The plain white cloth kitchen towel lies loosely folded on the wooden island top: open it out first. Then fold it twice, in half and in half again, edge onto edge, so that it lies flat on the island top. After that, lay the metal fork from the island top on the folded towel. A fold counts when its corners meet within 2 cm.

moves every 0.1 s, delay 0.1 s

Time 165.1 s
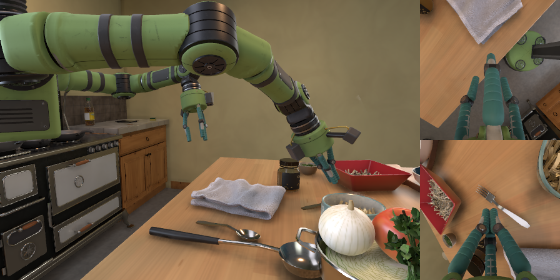C509 R575547409552585510476526407002e499476357 L491528464515593465439481423051e419487510

R501505501500500500512
R501511501500500500539
R502519501
R504524501500499500521
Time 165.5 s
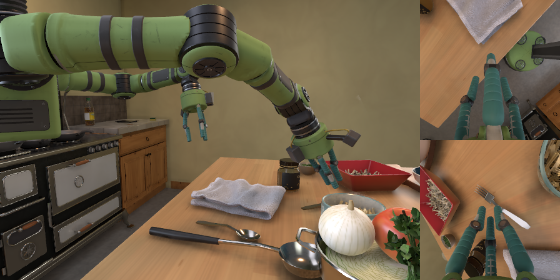C509 R576549409552585510476526407030e499477357 L491528464515593466439481423051e419487510

R505524501
R504520501
R503515501
R503512501500500500491
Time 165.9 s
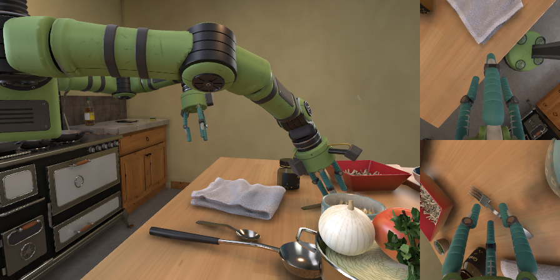C509 R577557410552585510476526406039e499483360 L491528464515593466439481423051e419487510

R502509501
R501508500500500500483
R501506500
R501504500
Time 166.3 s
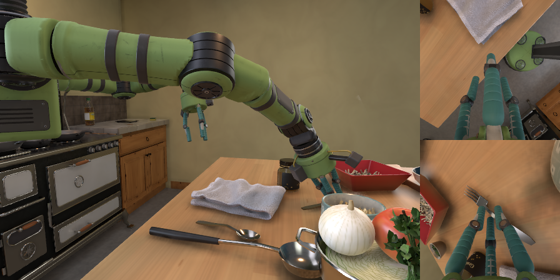C509 R578561410551585510476526406014e498486362 L491528464515593466439481423051e419487510

hold
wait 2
R500500500500500500486
hold
hold
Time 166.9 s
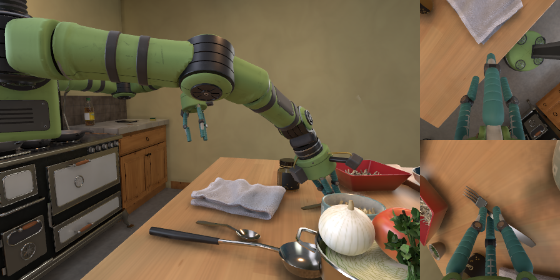C509 R578561410552585510476526406014e498487363 L491528464515593465439481423051e419487510

hold
hold
R499499500
R498495499
R498489499
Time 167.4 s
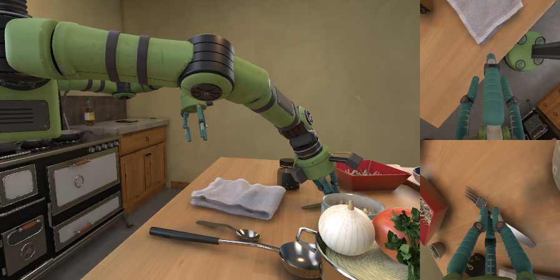C509 R578561410552585510476526406010e498486363 L491528464515593465439481423051e419487510

R497481499
R495473499
R493470499
R491471498e500477486
